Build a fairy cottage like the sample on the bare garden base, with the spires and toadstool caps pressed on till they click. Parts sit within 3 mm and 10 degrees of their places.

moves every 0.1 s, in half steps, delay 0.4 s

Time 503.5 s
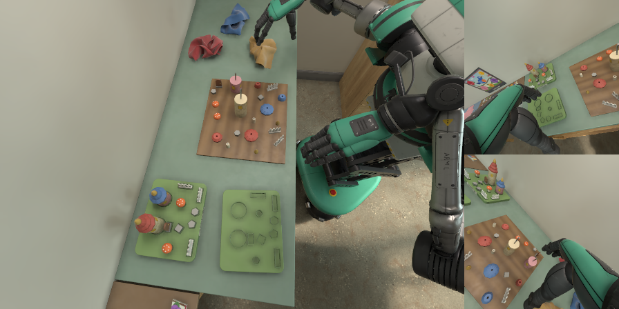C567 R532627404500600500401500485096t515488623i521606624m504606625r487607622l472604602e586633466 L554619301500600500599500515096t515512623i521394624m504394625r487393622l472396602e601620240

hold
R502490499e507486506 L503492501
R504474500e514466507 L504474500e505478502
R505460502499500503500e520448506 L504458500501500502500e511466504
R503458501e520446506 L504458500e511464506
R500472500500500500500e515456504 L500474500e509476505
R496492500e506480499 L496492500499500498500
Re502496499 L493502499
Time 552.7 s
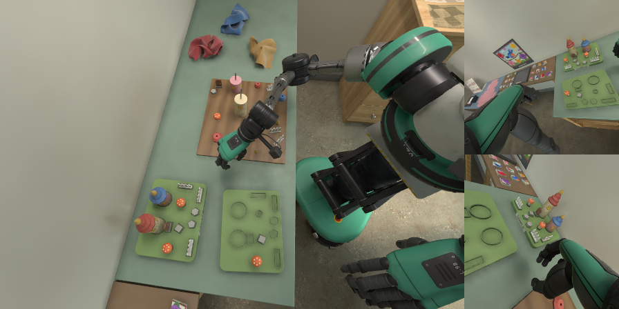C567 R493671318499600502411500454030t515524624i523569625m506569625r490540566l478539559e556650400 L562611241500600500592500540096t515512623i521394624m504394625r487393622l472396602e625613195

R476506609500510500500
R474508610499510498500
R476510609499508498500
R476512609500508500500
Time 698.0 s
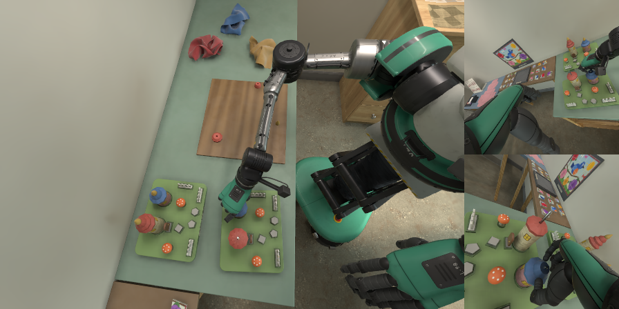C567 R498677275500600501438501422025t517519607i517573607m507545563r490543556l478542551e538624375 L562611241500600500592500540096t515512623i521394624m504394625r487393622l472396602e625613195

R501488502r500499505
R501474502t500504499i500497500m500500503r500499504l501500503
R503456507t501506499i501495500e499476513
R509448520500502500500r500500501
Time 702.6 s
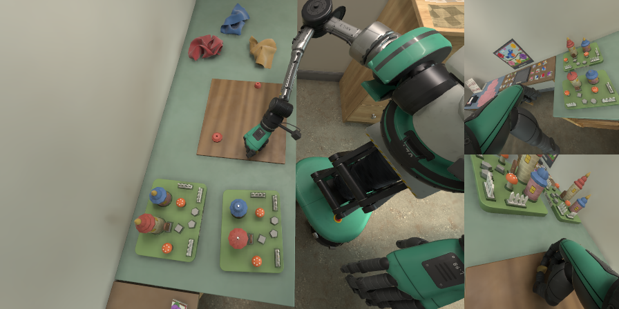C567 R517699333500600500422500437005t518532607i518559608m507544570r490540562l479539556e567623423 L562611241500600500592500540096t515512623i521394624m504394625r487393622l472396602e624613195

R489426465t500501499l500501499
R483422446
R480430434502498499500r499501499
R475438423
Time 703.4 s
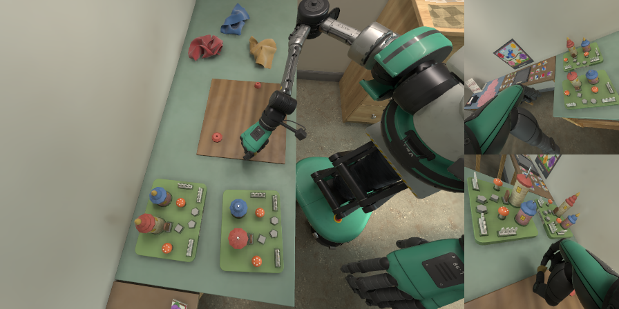C567 R512675318500600500423500437005t518532606i518559608m507544565r490541558l479541553e557620415 L562611241500600500592500540096t515512623i521394624m504394625r487393622l472396602e625613195

R469476404t501502498i501496498r500501499e454488409
R470484406t501503498i501495498m500501499l500501499
R473492407t500504498m500501498r500501498
R476504421t500505497i501494497l500501499
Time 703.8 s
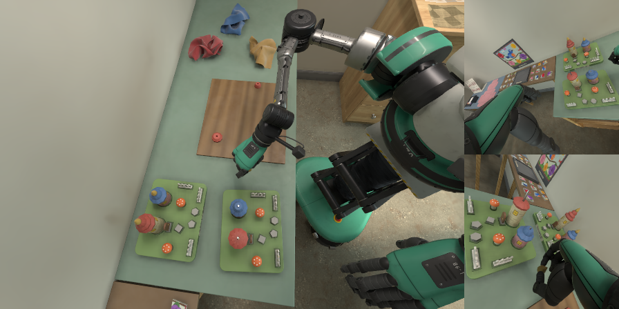C567 R506666298501600500423501436005t518532606i518559608m507544565r490541558l479541553e545619397 L562611241500600500592500540096t515512623i521394624m504394625r487393622l472396602e625613195

R480514439499498503500i501493497
R487518464t500506496i501492496l500500499
R494518485
R498512496t500504497i501494497r500501499
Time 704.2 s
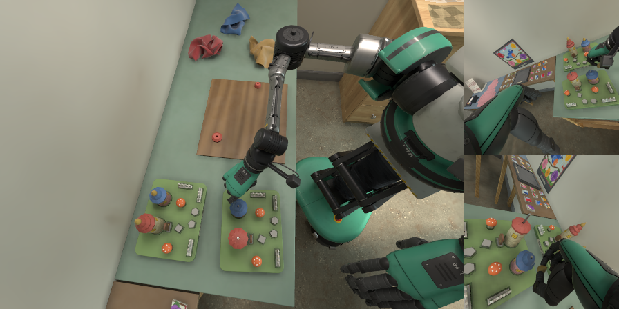C567 R500664280501600501424501436005t518533606i518559608m507545563r490543557l478542552e538619379 L562611241500600500592500540096t515512623i521394624m504394625r487393622l472396602e625613195

Rt501502498i501496498m500500499
Rt501501499m500500501r500500501l501500501
hold
hold
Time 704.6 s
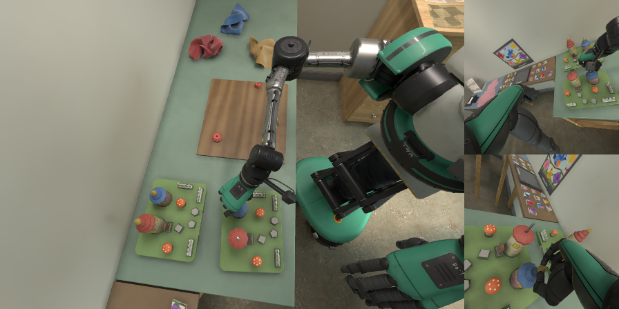C567 R499668274500600501424500435005t517533606i518559608m507545563r490543556l478542551e537620374 L562611241500600500592500540096t515512623i521394624m504394625r487393622l472396602e625613195

Rm500500501
R501502502
R501506502
R500510500
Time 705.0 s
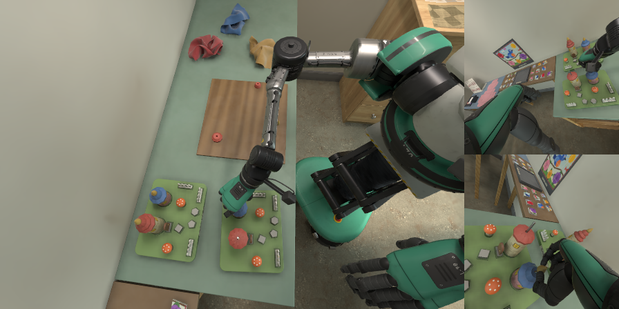C567 R499668274500600500424500435005t518532606i518559608m507545564r490543557l478542552e537620374 L562611241500600500592500540096t515512623i521394624m504394625r487393622l472396602e625613195

R500512500
R500512500
R500512500
R500512500
R503510501
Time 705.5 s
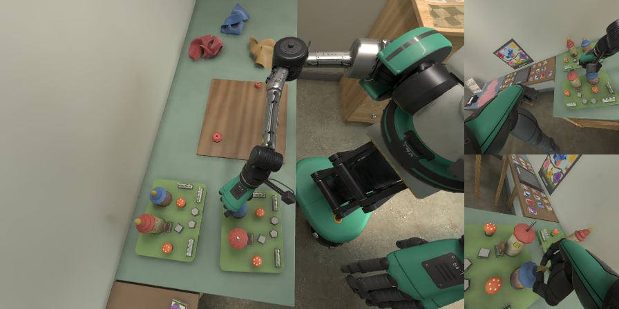C567 R499670275500600500424500435005t518532606i518559608m507545565r490543557l478542552e537621374 L562611241500600500592500540096t515512623i521394624m504394625r487393622l472396602e625613195

R501508502
hold
R500504500t500502498
Rt500503498i501495498m500500499
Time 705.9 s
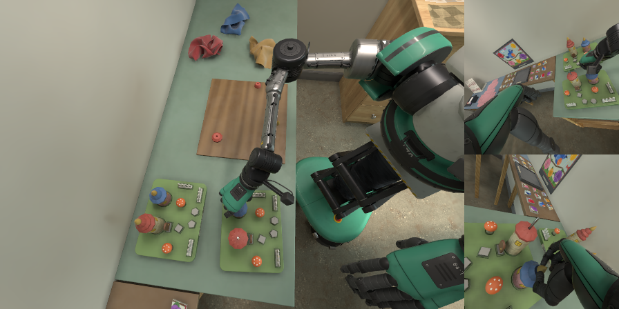C567 R499672275500600500424500435005t518532606i518559608m507545565r490543557l478542552e537622374 L562611241500600500592500540096t515512623i521394624m504394625r487393622l472396602e625613195

Rt500504498i501494498r500500499
Rt500502499i500497499
Rt499500500i499500500m500500501r500500501
Rt500499500i500501500r500500501
Rt500498500i500502500
Rt500497501i500503500
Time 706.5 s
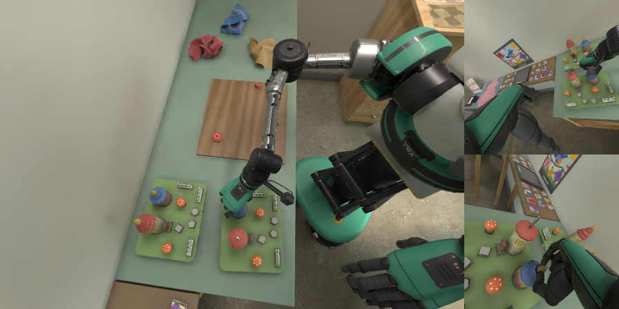C567 R499672275500600500424500435005t518532606i518560608m507545564r490543557l478542552e537623374 L562611241500600500592500540096t515512623i521394624m504394625r487393622l472396602e625613195

Rt500496501i500503500
Rt500494501i499506500m500499503r500499502l500499501
Rt500497500m500499505r500498504l501497503
Rm500499507r500499503l501497504
Rl500499505
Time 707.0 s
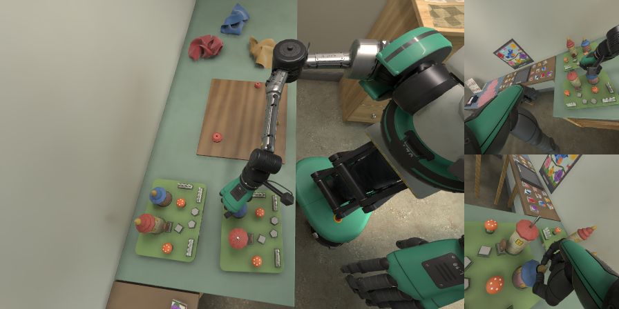C567 R499673275500600500424500435009t518530607i518562608m507545565r490543558l478542552e537623374 L562611241500600500592500540096t515512623i521394624m504394625r487393622l472396602e625613195

R500492500m500500504r500500502
R500482500l500501503e500486500
R501470502r500500502
R500458504r500500502
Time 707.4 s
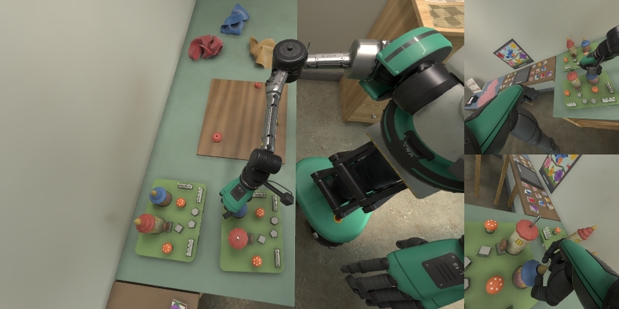C567 R499673275500600500424500435015t518526607i517568608m507543571r490541561l479539556e537623374 L562611241500600500592500540096t515512623i521394624m504394625r487393622l472396602e625613195

R495458519t499495500i499505500r500500502
R489468544t498489501i499510499
R479482572500502500500t498491501i499509500r500499501
R474492594t499495500r500499501
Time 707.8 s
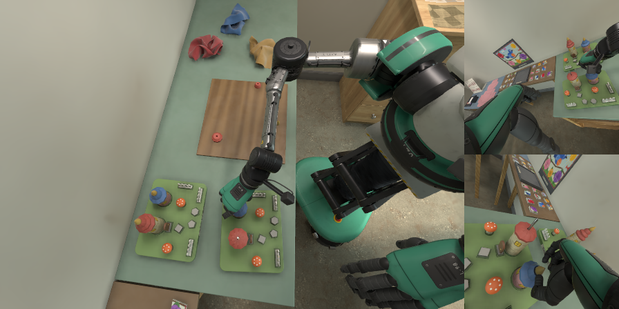C567 R499669275500600500424500435015t518526607i517568608m507544574r490541563l478539559e537620374 L562611241500600500592500540096t515512623i521394624m504394625r487393622l472396602e625613195

R472504606499502498500t500499499e525498583
R472512606499502498500e531498580
R469518605500504500500e535502574
R469520605e539504570
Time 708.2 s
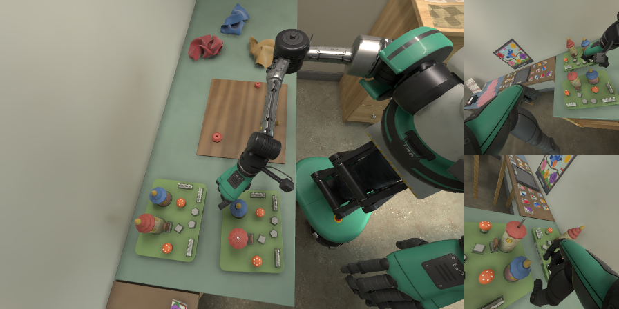C567 R495663286499600500423500436029t516517608i516577608m507544574r490540565l479539559e540619386 L562611241500600500592500540096t515512623i521394624m504394625r487393622l472396602e625613195

R469528605502502499500e538506562
R471530602e537504556
R471536602501502497500
R470538601500504500500
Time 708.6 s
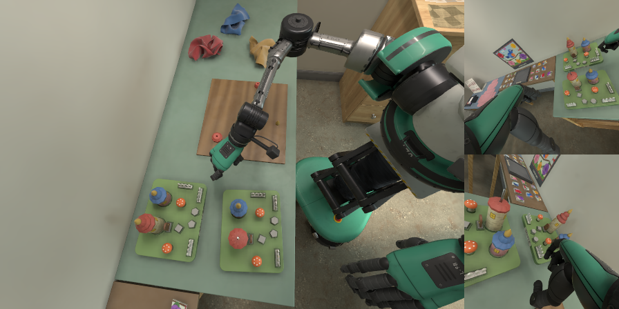C567 R489666308499600500422499437030t516516607i516578608m507544574r490540566l479539559e547619402 L562611241500600500592500540096t515512623i521394624m504394625r487393622l472396602e625613195

R472546595
R476554591500502500500
R481558576
R485558555
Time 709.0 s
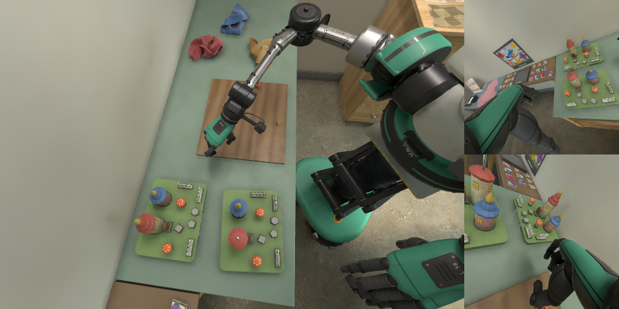C567 R483673329500600500421500438030t516516607i516578608m507544574r490540566l479539559e555620412 L562611241500600500592500540096t515512623i521394624m504394625r487393622l472396602e624613195

R490550533
R496538515
R500522504
R502508499
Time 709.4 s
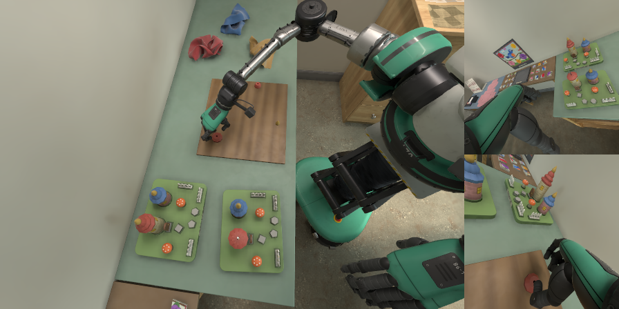C567 R478684347500600500421500439030t516516607i516578608m507544574r490540566l479539559e560622417 L562611241500600500592500540096t515512623i521394624m504394625r487393622l472396602e624613195

hold
hold
hold
R500508500500502500500
